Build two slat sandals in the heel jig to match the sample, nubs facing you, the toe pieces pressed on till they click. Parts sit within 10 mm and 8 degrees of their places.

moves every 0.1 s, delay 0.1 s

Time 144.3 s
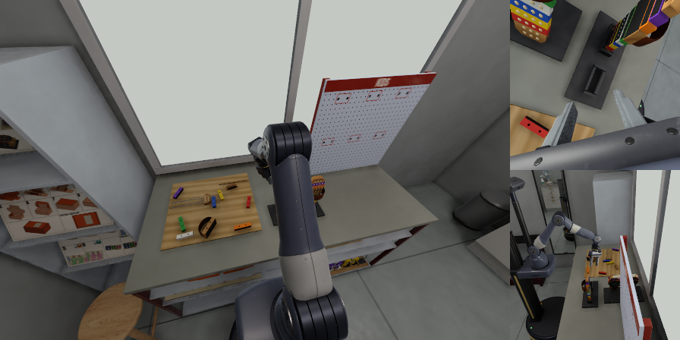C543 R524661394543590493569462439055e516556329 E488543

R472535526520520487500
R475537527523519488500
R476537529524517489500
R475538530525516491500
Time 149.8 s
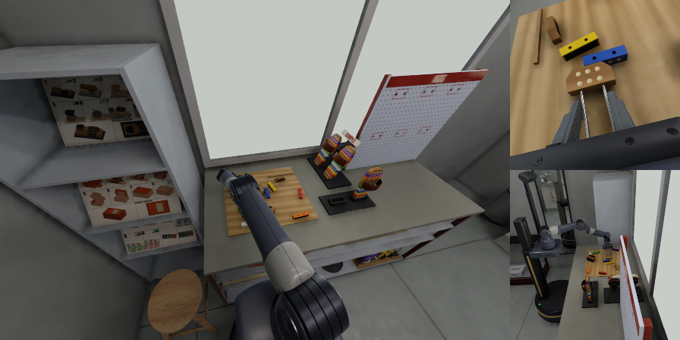C543 R498703421568571517524500403038e489617347 E488543

R501470498
R501474498
R502483498
R501492499
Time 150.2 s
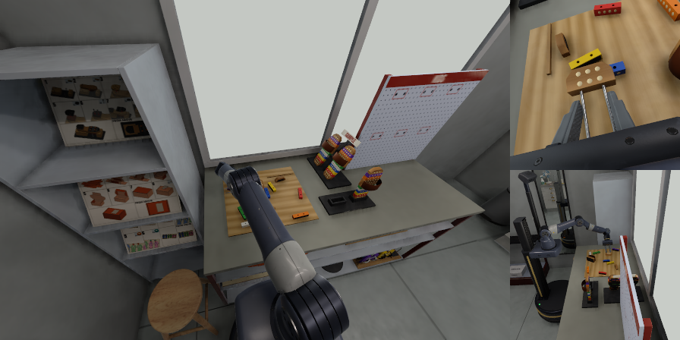C543 R498691421568571517524500403038e490605346 E488543

hold
hold
R501499499
R509498498
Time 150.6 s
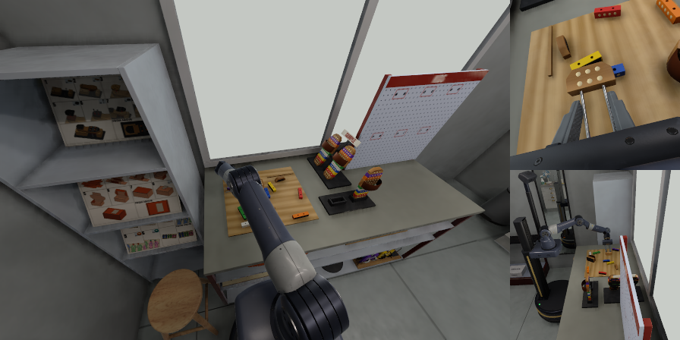C543 R498691421568571517524500403038e490605346 E488543

R523496495500502501500
R537495492500505505500
R547495488499509509500
R551495487498515514500
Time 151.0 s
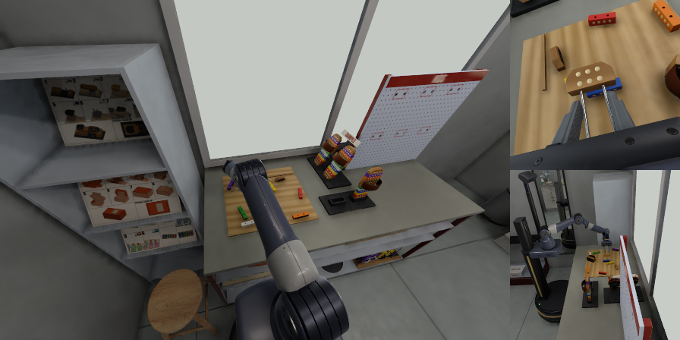C543 R509690418565574514519501402038e495598347 E488543

R549497487498519519500
R547497488500522521500
R547494489502523522500
R548492489504523523500
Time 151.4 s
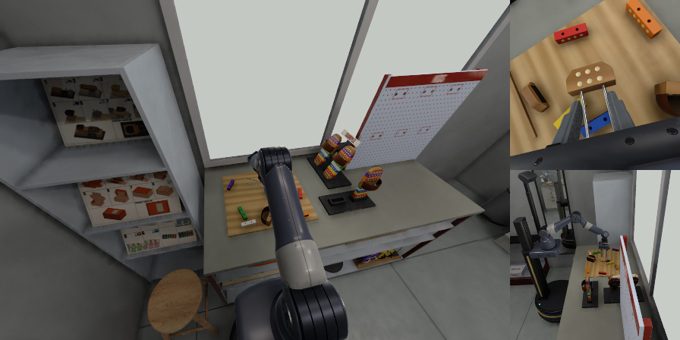C543 R530689413543590496489501401038e513586348 E488543

R547492488505523523500
R547493488507524522500
R546494491510524521500
R547494493512524520500
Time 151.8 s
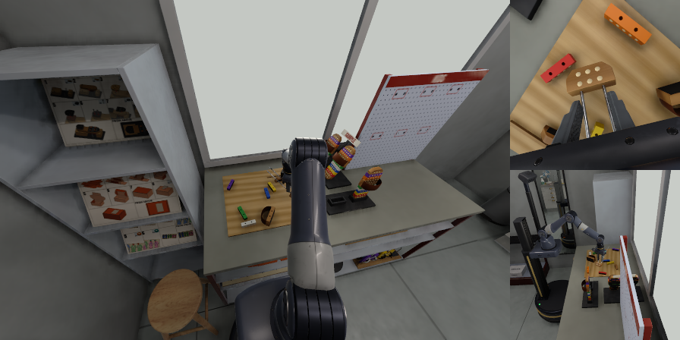C543 R551686408508600497454501411038e536576345 E488543

R549493494514524519500
R550493496515524518500
R550491498517524516500
R552491498518524515500
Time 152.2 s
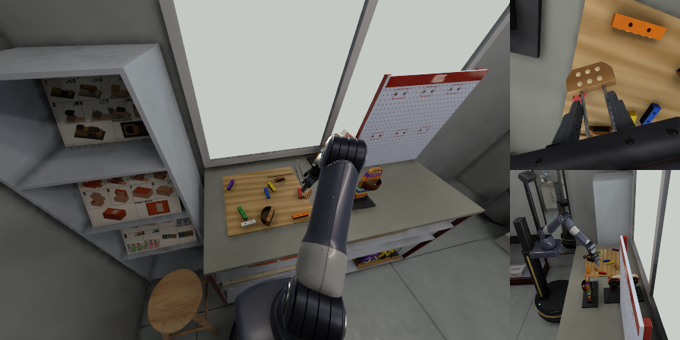C543 R572683406483596520425501434038e556571337 E488543

R552490496519523513500
R553490495520522510500
R554490494519521507500
R554493493516518506500
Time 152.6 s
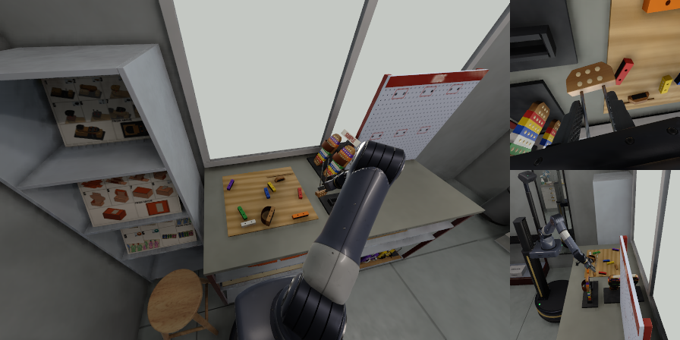C543 R595680405480582554407501463038e572569328 E488543

R553497493512513504500
R545504494508508502500
R532512496
R517513498501501500500
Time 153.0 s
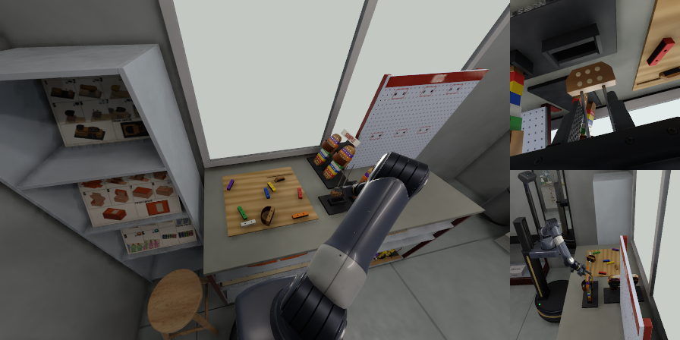C543 R616680402486571569402500480038e584574322 E488543

R505506500
hold
R499499499
hold
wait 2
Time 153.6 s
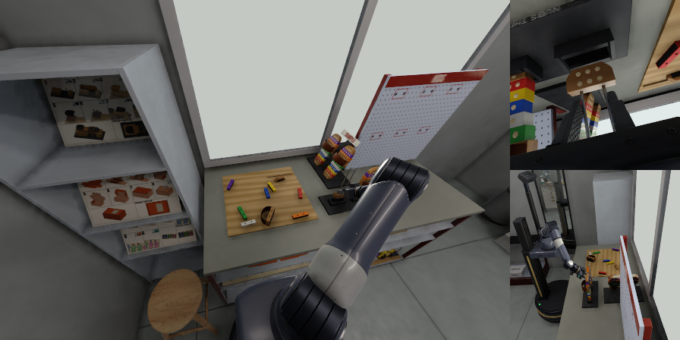C543 R619683402486571569402500480038e587578322 E488543

R498499499
hold
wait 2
R499501497501500500500
R499505494
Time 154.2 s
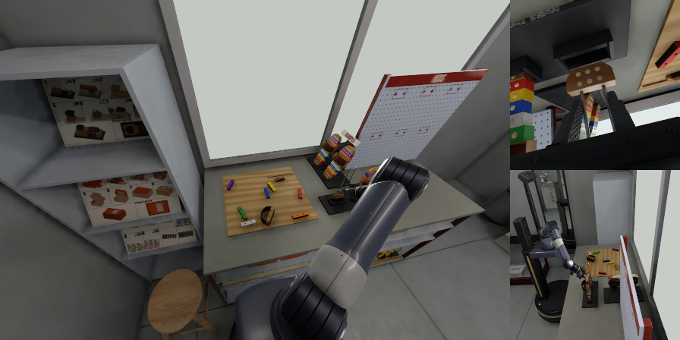C543 R619683402486571569402501480038e587578322 E488543

R500507493
R500507495
R499508497501499500500
R498509499
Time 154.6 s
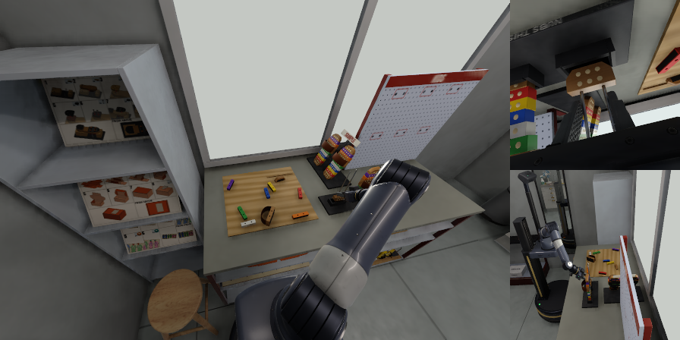C543 R619686400486571569402501480038e588579322 E488543

R499512499
R499514499
R499513499
R499510499
